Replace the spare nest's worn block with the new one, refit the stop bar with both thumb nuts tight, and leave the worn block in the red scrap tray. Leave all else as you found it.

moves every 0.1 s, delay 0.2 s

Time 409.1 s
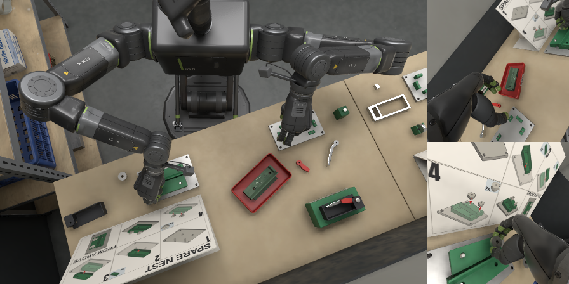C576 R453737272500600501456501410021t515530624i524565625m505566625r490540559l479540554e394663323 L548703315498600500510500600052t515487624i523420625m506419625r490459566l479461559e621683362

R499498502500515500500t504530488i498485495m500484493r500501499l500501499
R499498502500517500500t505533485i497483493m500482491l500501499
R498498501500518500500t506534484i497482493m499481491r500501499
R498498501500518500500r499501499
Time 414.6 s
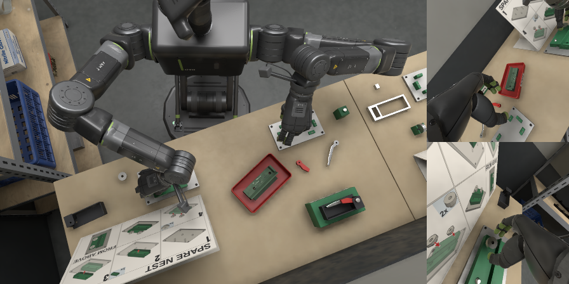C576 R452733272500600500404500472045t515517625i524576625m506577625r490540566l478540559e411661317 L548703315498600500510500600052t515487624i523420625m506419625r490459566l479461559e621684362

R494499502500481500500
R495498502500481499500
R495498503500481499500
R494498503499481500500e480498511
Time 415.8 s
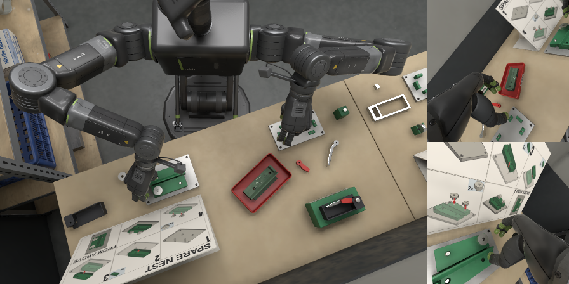C576 R446731276500600500457500410045t515517625i524576625m506577625r490540566l478540559e385662330 L548703315498600501510500600052t515487624i523420625m506419625r490459566l479461559e621683362

R494499503500481500500
R495498503500481500500e480507515
R494498503500481499500
R494497503499481499500
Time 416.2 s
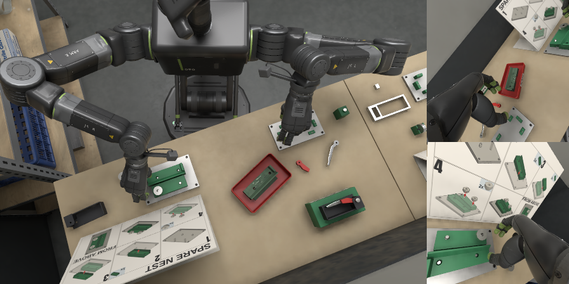C576 R444731276500600501479501402045t515517625i524576625m506577625r490540566l478540559e379665334 L548703315498600500510500600052t515487624i523420625m506419625r490459566l479461559e621683362

R494498503500481500500
R495498502500481500500
R495498502500481500500e487508513
R494498502500481499500
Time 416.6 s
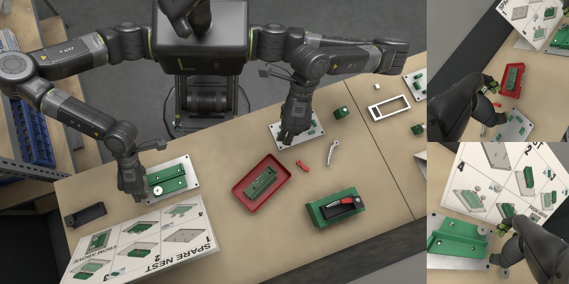C576 R441730278500600501510501400045t515517625i524576625m506577625r490540566l478540559e370670341 L548703315498600500510500600052t515487624i523420625m506419625r490459566l479461559e621683362

R494498503500481500500
R494499503500481500500
R495499503500481500500
R494499502500480499500
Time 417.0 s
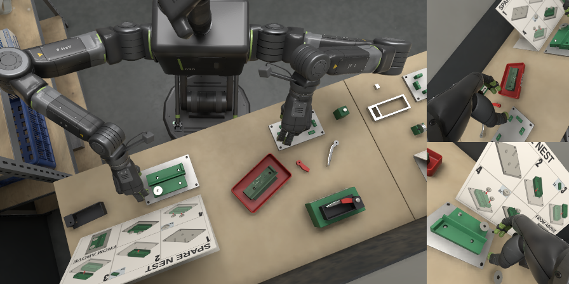C576 R439730278500600501533501406045t515517625i524576625m506577625r490540566l478540559e366672345 L548703315498600500510500600052t515487624i523420625m506419625r490459566l479461559e621683362

R494499502500480500500
R494500503500481500500e495507505
R494500503500481500500
R494500503500481500500
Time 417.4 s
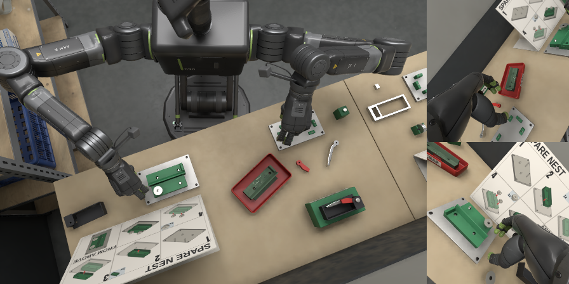C576 R437730279500600501557501418045t515517625i524576625m506577625r490540566l478540559e363677348 L548703315498600500510500600052t515487624i523420625m506419625r490459566l479461559e621683362

R494501503500480500500
R494501503500480500500
R494501503500480499500
R494500503500481500500
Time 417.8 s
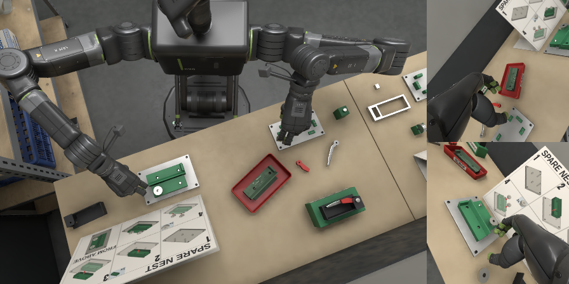C576 R434730280500600501577501436045t515517625i524576625m506577625r490540566l478540559e361680349 L548703315498600500510500600052t515487624i523420625m506419625r490459566l479461559e621683362

R493500503499481500500e501503497
R494501504499481500500
R494501504500481500500
R494501503500481500500
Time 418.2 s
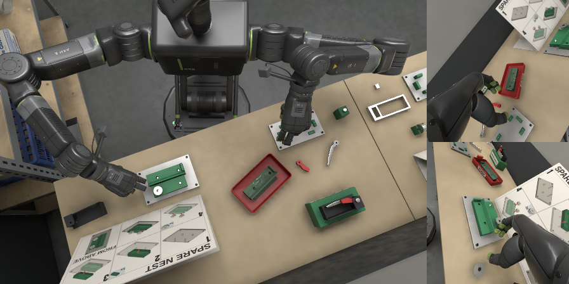C576 R432731281500600500591500459045t515517625i524576625m506577625r490540566l478540559e361683348 L548703315498600500510500600052t515487624i523420625m506419625r490459566l479461559e621683362

R494500503500481500500
R495500503500480500500
R495501503500481500500
R495501502500481500500
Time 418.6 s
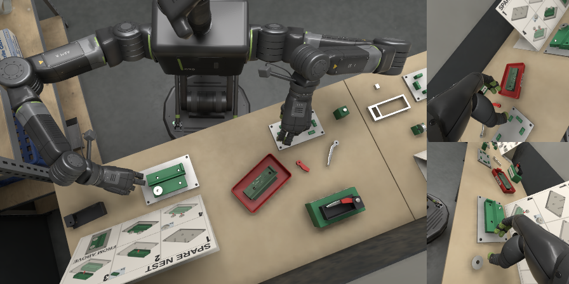C576 R429731282500600500599500489045t515517625i524576625m506577625r490540566l478540559e363686344 L548703315498600500510500600052t515487624i523420625m506419625r490459566l479461559e621683362

R494501503500481501500e507499489
R494501503500481501500
R493501504500481500500
R494500504501481500500
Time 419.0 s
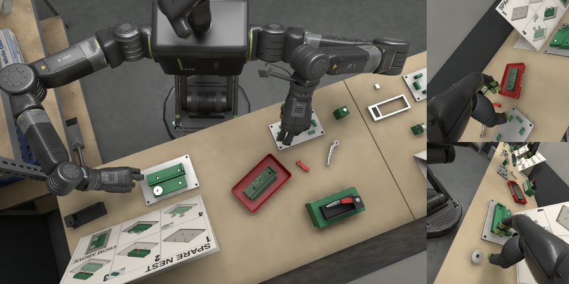C576 R427732282500600500599500513045t515517625i524576625m506577625r490540566l478540559e364686341 L548703315498600500510500600052t515487624i523420625m506419625r490459566l479461559e621683362

R494500504500481500500
R495501504500481500500e509498488
R495501504500481500500
R494500503500481501500
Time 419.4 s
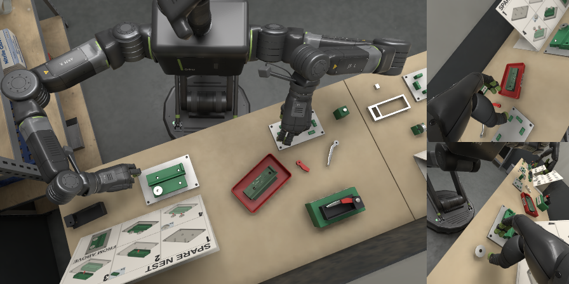C576 R424733283500600500591500542045t515517625i524576625m506577625r490540566l478540559e368687336 L548703315498600500510500600052t515487624i523420625m506419625r490459566l479461559e621683362

R494501503500480501500
R494502502500481500500
R494505502500481500500
R495508503500481500500e508501491
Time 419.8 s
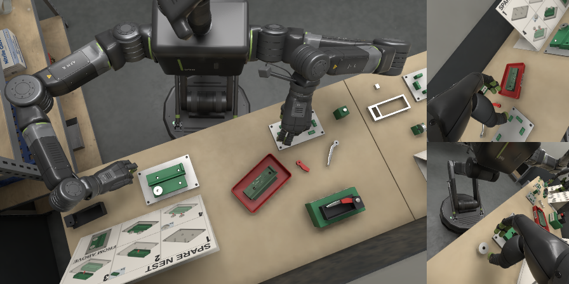C576 R421734284500600500576500565045t515517625i524576625m506577625r490540566l478540559e371687332 L548703315498600500510500600052t515487624i523420625m506419625r490459566l479461559e621684362

R496510503500482500500
R497507502500488500500
hold
hold
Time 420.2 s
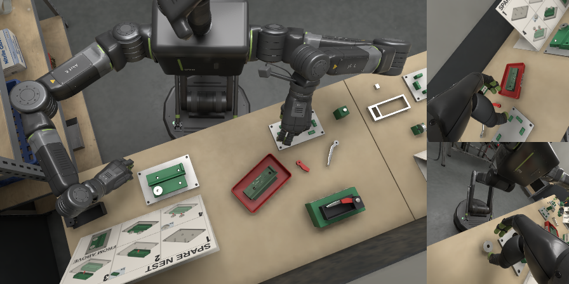C576 R420737284500600500559500581045t515517625i524576625m506577625r490540566l478540559e373688329 L548702315498600500510500600052t515487624i523420625m506419625r490459566l479461559e621683362

hold
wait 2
R501499500
hold
hold
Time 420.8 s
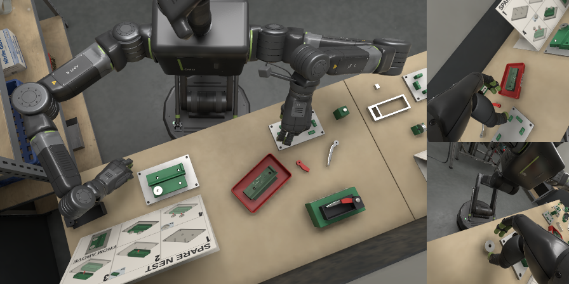C576 R419738284500600500556500583045t515517625i524576625m506577625r490540566l478540559e374688328 L548703315498600500510500600052t515487624i523420625m506419625r490459566l479461559e621683362

hold
R499502502500495500500
R498505502500491500500
R497505502500490500500
